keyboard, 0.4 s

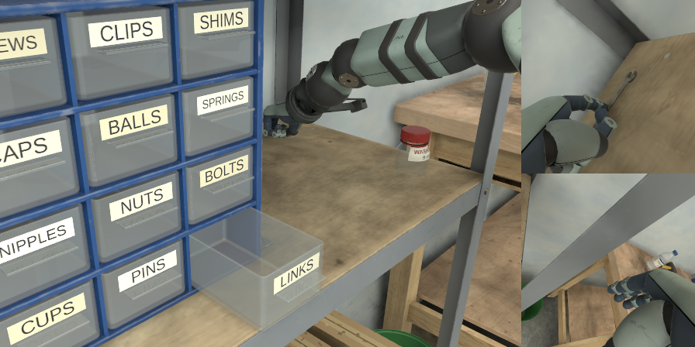R 426 117 735, 0 100 0, -1 0 100, 81, tips 13 -10 103, 18 89 104, 3 90 105, -11 90 102. L 41 345 906, -13 97 20, 55 23 -80, 0, tips 28 -65 79, 25 -95 101, 4 -34 53, -8 -32 49. Camera 339, 0 40 91, 100 -1 0

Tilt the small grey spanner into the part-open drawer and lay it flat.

R> d1 L> d19 s44 e15 index 0 2 1
